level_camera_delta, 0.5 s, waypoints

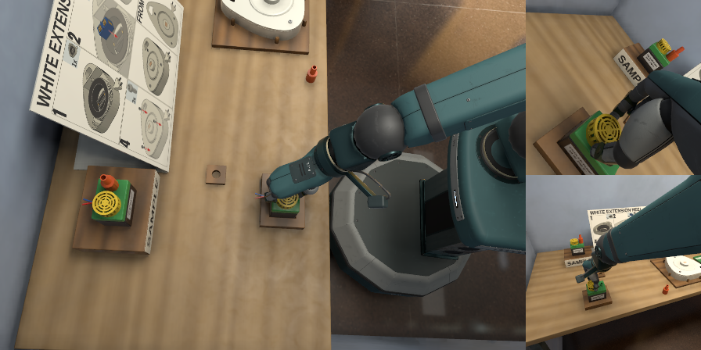R 92 678 182, 0 100 0, -98 0 -21, 22, tips 15 20 124, 15 68 125, 7 45 62. Camera 769, 7 95 31, 100 -7 0

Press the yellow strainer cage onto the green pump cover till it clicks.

R500495501500500500510t500492500i500509500m500500501
